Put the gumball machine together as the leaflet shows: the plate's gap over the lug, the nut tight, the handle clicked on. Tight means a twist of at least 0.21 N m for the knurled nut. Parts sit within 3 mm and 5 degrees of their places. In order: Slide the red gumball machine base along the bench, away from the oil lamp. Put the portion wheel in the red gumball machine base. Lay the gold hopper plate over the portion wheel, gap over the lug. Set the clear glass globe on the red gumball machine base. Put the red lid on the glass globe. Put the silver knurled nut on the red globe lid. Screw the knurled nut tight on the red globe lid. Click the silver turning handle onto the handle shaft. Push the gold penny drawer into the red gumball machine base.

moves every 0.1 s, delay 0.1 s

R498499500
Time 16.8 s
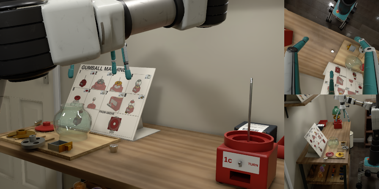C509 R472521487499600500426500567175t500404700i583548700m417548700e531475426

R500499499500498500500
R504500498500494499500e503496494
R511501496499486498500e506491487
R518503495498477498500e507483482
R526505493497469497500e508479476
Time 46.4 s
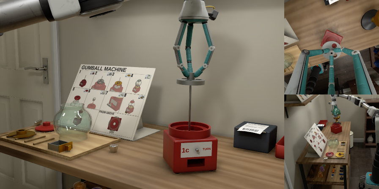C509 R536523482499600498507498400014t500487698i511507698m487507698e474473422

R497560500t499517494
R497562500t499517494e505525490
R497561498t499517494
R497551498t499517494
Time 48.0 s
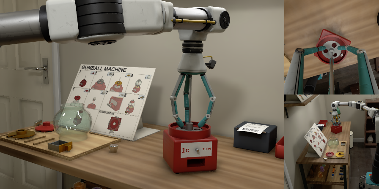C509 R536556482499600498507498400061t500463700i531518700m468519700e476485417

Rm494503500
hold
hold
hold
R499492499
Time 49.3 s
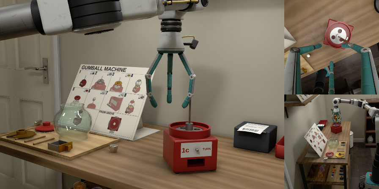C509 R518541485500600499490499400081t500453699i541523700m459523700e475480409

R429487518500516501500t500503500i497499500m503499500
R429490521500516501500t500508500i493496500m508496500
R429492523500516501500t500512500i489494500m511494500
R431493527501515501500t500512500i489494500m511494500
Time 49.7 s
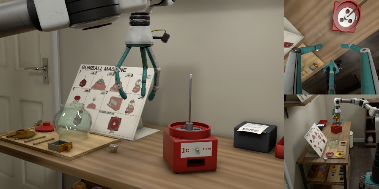C509 R495537491500600499473499404071t500458699i536521700m464521700e474478407

R433493530501515501500t500504499i494497499m505497499
R434494533501516501500t500512497i485491496m516491496e500488526
R435496535500516501500t500502500i498498499m503498499
R436497537500516500500t500509499i490494498m510494498
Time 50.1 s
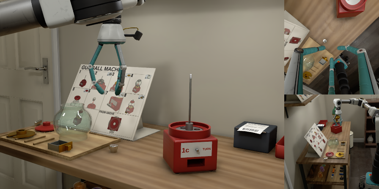C509 R474535501500600500457500410040t500471698i522513698m478513698e474476413

R436498537500516500500t500496502i506504502m493504502
R437500537501516500500i505503502
R438503536501516501500
R439506537501515501500e492490546
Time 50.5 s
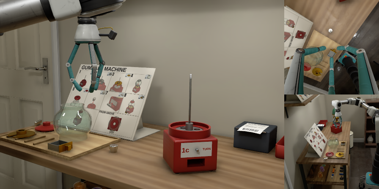C509 R454535514500600500441500419047t500469699i526515699m474515699e474471426

R439508538501515501500
R439511539500515500500
R439514539500516500500
R438518539501516501500
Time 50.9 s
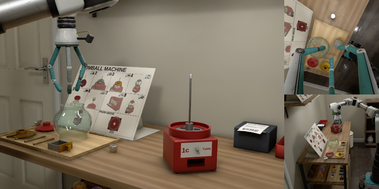C509 R435538526500600500428500430049t500469700i527515700m473516699e471467443

R437520538501516501500e479498554
R438522536501516501500
R439523535501516500500
R441525535501515500500
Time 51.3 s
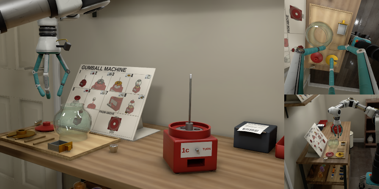C509 R415545539499600500417500444049t500469700i527515700m473516699e464466462

R443528535501515500500
R446532535501515500500
R448535533501516500500
R452537528501515500500
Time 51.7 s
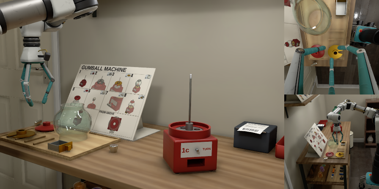C509 R398554551500600501409500459049t500469700i527515700m473516699e454468479

R456536523502514500500
R466532515502511501500
R476525510501508501500
R487516504
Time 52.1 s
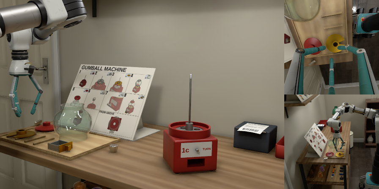C509 R385566559500600502404500473049t500469700i527515700m473516699e444473492

hold
hold
hold
hold
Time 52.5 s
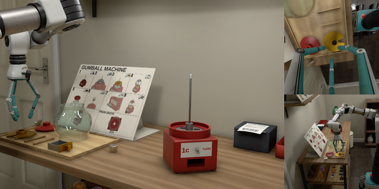C509 R383569559499600502403500476049t500469700i527515700m473516699e443475495

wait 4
R499500501
hold
hold
R499499500
hold
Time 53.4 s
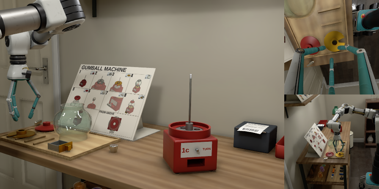C509 R383569559499600502403500476049t500469700i527515700m473516699e443475495

hold
R499499498500498499500
R499499497500496499500
R500499495500491499500
R500498493500487500500
R501498491500482500500
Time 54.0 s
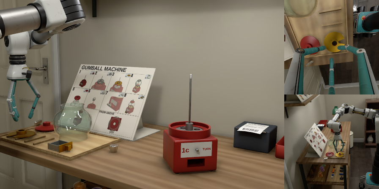C509 R383569558500600502405500470049t500469700i527515700m473516699e443475494

R502497490500480500500
R502497490500478500500
R502497490500478500500
R502497490499479500500
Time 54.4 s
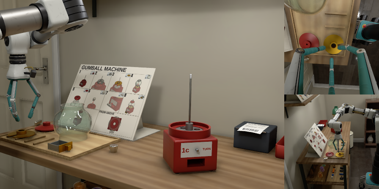C509 R384568555499600502413500450049t500469700i527515700m473516699e445476492

R502497491499481500500e506499494
R501498493499485500500e504500496
R500499495500489499500
hold
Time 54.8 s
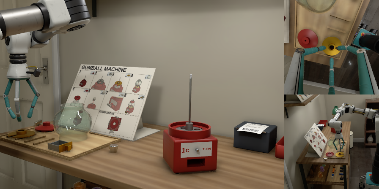C509 R385568552499600501425500433049t500469700i527515700m473516699e447475490

hold
hold
R499499500500500500500
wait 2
R498505500
R498511500
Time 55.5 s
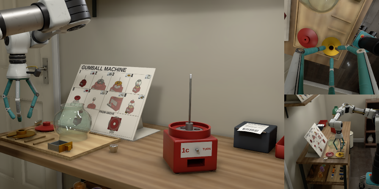C509 R385568552499600501428500431049t500469700i527515700m473516699e447475490

R498523500
R498530501499500500500
R498532501
R498528501t500503500i497498500m502499500
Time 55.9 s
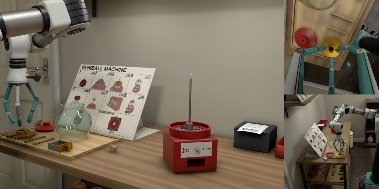C509 R385574552499600501428500431049t500469700i527515700m473516699e447479491

R498518500t500509500i492496500m507496500
R498510500t500512500i489494500m510494500
Rt500512500i489494500m510494500
Rt500499500i495497500m504498500
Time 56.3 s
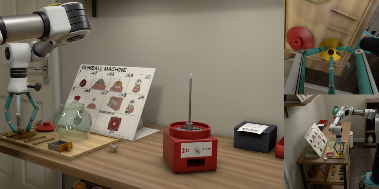C509 R385581552499600500428499431034t500477700i520512700m479512699e447483493

Rt500506498i493495497m507496498
Rt500515495i481489492m518489493
R499497500t500525491i471483486m529483487
R499492500t500526490i469482485m531482486
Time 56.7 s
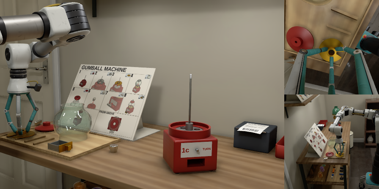C509 R385582552499600500428499431029t500479699i518510700m481511699e447483493

R499483500t500525491i470482486
R500476501
R500476501t500523492i470481486
R499481500
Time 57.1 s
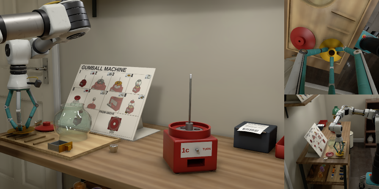C509 R385577553499600500428500431028t500480698i517511699m481511699e447481492

R498488500
hold
hold
hold
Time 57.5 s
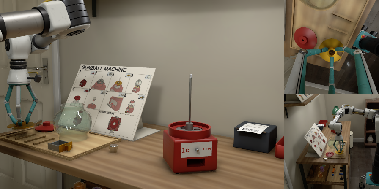C509 R385573553499600500428500431028t500480698i517511699m481511699e447479492

hold
R502493498500499500500
R507485495500498500500
R515472486500496500500
R524462477500494500500
R534456469500493500500
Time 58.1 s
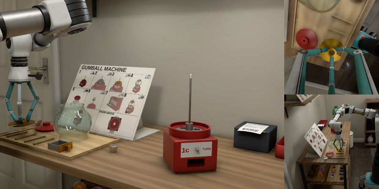C509 R388568550499600500430499429028t500480698i517511699m481511699e451475487

R541456464500492500500e533479450
R545459462499492500500e532481446
R547462462499491500500
R550465464499491500500
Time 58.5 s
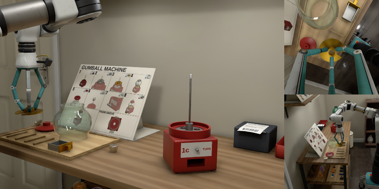C509 R399556540499600501435500424028t500480698i517511699m481511699e458470474

R552467466499491500500
R554468467499491500500
R554467467499492499500
R556467467499492499500
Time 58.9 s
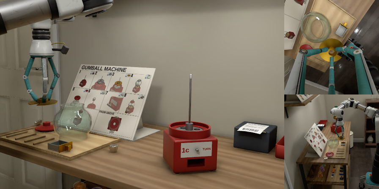C509 R418544528498600500444499417028t500480698i517511699m481511699e469468451

R557468468499492499500e513500446
R560470471499491500500e511502448
R561471473500491500500e508503452
R562471472500491500500e506504454
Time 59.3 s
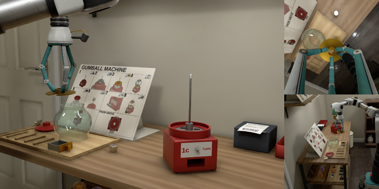C509 R437534517498600500452499412028t500480698i517511699m481511699e472468434

R561471471500492499500t500522492m531481485e504504458
R561472471499492499500e502503464
R561473474499492499500e501503469
R562473475499491499500e500502474
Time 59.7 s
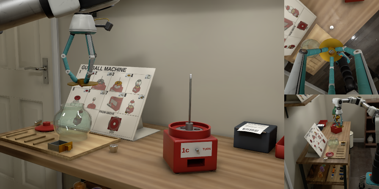C509 R455527509498600500460499408028t500480698i517510699m482511699e473469424

R562472476500491499500e499500478
R563473477500491499500
R564475478500492499500
R565477478499492500500i469483485m530481486
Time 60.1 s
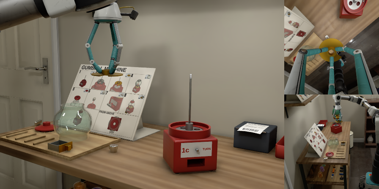C509 R476518501498600500469499405028t500480698i518510699m482511699e473469416

R566477477499492500500
R566478476500491499500
R565479477500491499500
R566484478500491499500
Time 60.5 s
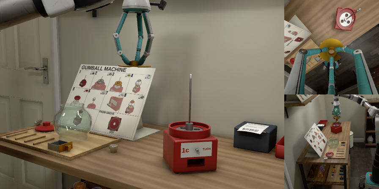C509 R498511493497600499478498402028t500479699i517510699m481511699e472468415

R567489481499491499500
R567498483499491499500
R564505484500492498500
R553517487500493498500
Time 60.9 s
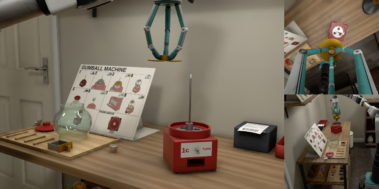C509 R520508486497600499488498401028t500479699i517510699m481510699e472467420

R539529490500494498500t500523493i470482486m531482486
R522541495
R509551498e507521492
R501560499
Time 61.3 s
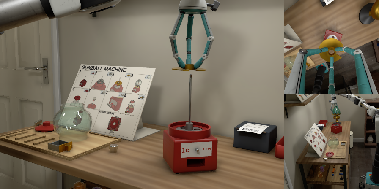C509 R535516482498600498495498400028t500479699i517510699m481511699e473469426

R498566498
R498569498
R500565498
R500551498
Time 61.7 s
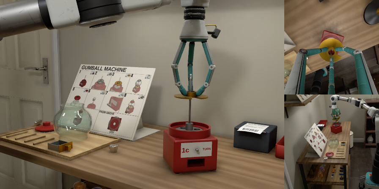C509 R536536482499600498495498400028t500479699i517510699m481510699e475478420

R499534499
R498517500
hold
Ri471481486
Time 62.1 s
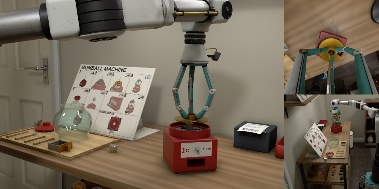C509 R537551482499600498495498400028t500479699i517510699m481510699e476484418

R498499500
hold
hold
hold
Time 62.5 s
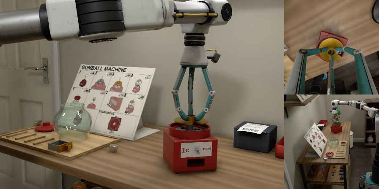C509 R537551482499600498495498400028t500479699i517510699m482511699e476484418

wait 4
R497497500
hold
hold
hold
Ri470482486m530481486
hold
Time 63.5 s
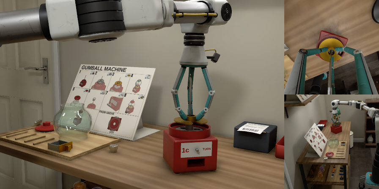C509 R536551482499600498495498400028t500479699i517510699m482511699e476484417

hold
R497498500
R495499501500501500500
R495502502
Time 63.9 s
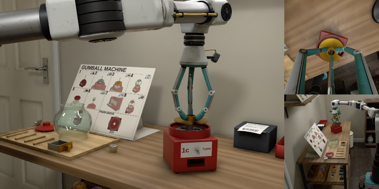C509 R536551482499600498495498400028t500479699i517510699m481510699e476484417

R495505502
R497507501
R498507500
R498504500
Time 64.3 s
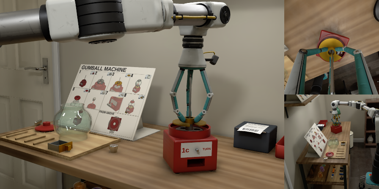C509 R535553483498600498494498400028t500479699i517510699m481510699e476485417

hold
hold
R499499499
R499496499
hold
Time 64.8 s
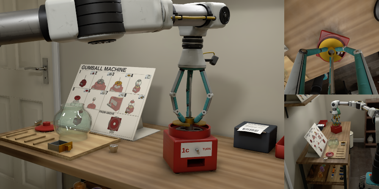C509 R535553482499600498494498400028t500479699i517510699m481510699e476485417

R499497500
R499497501i471481487
R498497502
R496498501
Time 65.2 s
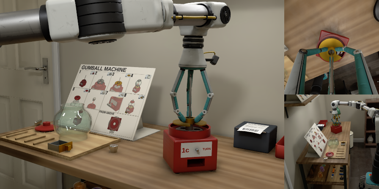C509 R536553483498600498494498400028t500479699i517509699m481510699e476485418

R495498500
R495498498
R496498498
R497498497
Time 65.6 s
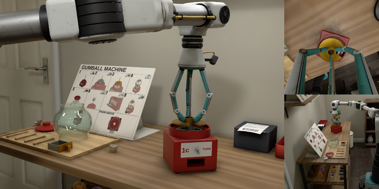C509 R535553483498600498494498400028t500479699i517509699m482510699e476485417

R499498497
R500498498
R500499500
R499502502
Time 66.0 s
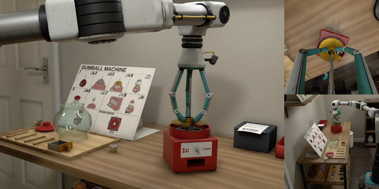C509 R535553482499600498494498400028t500479699i517509699m482510699e476485416

R498505502
R498505502
hold
hold
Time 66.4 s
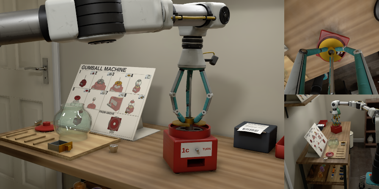C509 R535553482499600499494498400028t500479699i517509699m482510699e476485417

R498499500
R497495499
R498494498501499501500
R499495498503499501500
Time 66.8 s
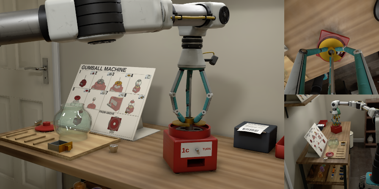C509 R535553482499600498494498400028t500479699i517509699m482510699e476485417

R499497498
R499501499
R499504500
R499505500
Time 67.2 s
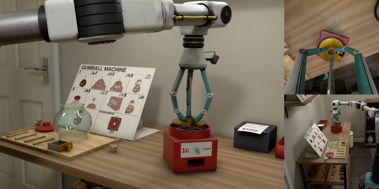C509 R535553482498600501495501400028t500479699i517509699m482510699e476485416

R499503500
hold
Rm529481486
hold
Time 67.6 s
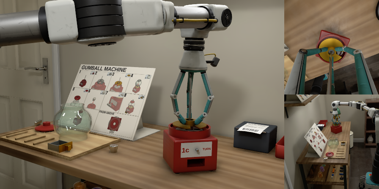C509 R536554482498600501495501400028t500479699i517509699m482510699e476486416

hold
R498502499500500499500
R498505499501500498500t500518494i478486491m523485490
R498505499t500506499i492495498m508495498
R498503499t500499500i501500500m499500500
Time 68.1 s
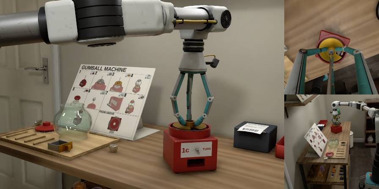C509 R536556482499600501495501400029t500478699i517509699m481510699e476486415

Rt500499500i501501500m499501500
Rt500499500i501501500m499501500
R497492499t500498500i501501500m499501500
R495485499t500495500i506503500m496503500
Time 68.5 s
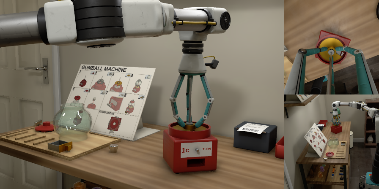C509 R536556482499600502495502400034t500476699i520511700m479511699e476487414

R486473500t500489500i511506500m491506500
R475465501t500485500i514509500m487508500
R458464506t500483500i515509500m484509500
R444470512499500500500t500483500i515509500m484509500e497489485
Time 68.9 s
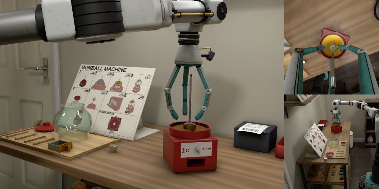C509 R530547483500600502495502400066t500459700i534520700m466519699e476484410

R436477520t500489500e497490491
R434482526m495503500
R435487531
R437492534t500498500i503502500m498502500
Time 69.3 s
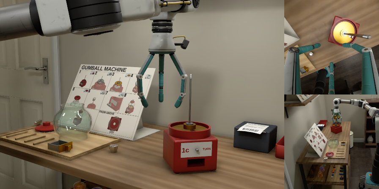C509 R512541489500600501495501400089t500449700i544525700m456525699e475481408

R438496537t500492500i507504500m493504500
R438498539t500487500i511507500m488507500
R439498541t500484500i514508500m485508500e500492530
R441498541t500483500i515509500m485509500
